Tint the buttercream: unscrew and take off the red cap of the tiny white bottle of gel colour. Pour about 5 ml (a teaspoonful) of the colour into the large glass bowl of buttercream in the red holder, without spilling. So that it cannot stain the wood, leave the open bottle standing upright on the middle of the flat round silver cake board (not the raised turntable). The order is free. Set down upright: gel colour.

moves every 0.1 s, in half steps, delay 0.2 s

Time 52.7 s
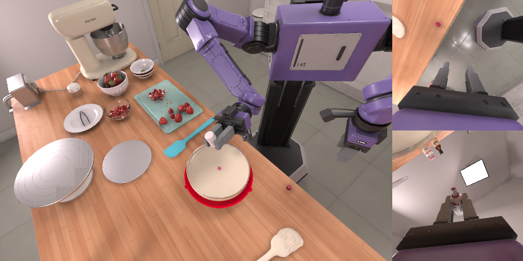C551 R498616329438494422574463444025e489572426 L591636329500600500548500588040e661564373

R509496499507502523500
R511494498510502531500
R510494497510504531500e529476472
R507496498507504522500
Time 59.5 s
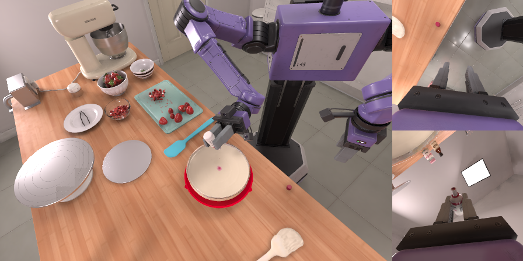C551 R498616329438494422574461445025e489572425 L592636329500600500548500588040e661563373

R510494497510504531500
R508496496509502522500
R504500499504502508500
R497502503497500490500
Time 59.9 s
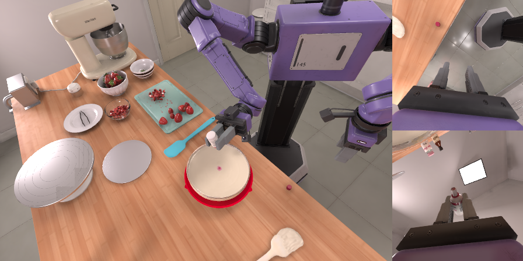C551 R500615328438487422578479441025e495567420 L592636329500600500548500588040e661563373

R492504504491498476500e471524524
R490504505490496469500
R490504505489496471500
R493502502492498480500
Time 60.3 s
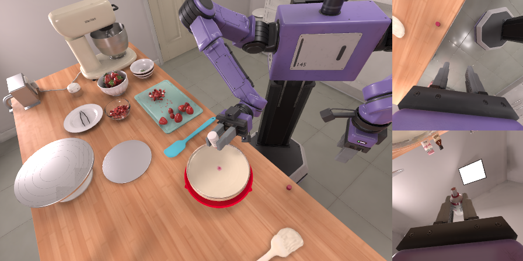C551 R500616328438490422577472442025e491570423 L592636329500600500548500588040e661563373

R498500499496500492500
R505498498503500510500
R509496499507502522500
R510494497510502531500
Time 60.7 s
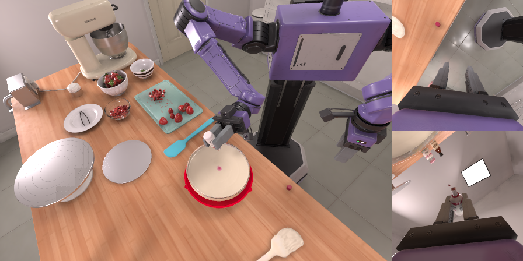C551 R498616329438494422574462444025e490572425 L591636329500600500548500588040e661563373

R510494497510504531500
R507496498507502522500
R504500499504502508500
R497502501497500490500
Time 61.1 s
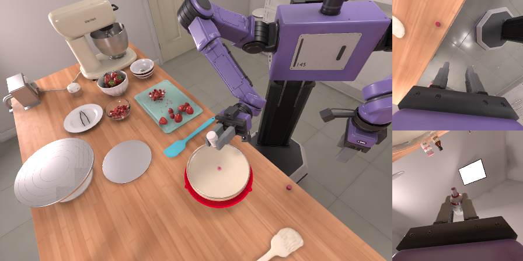C551 R500615328438487422578479441025e495567420 L592636329500600500548500588040e661563373

R492502504491498476500
R490504505490496469500e463532534
R490504505490496469500e466534533
R493504502492498480500e476524521
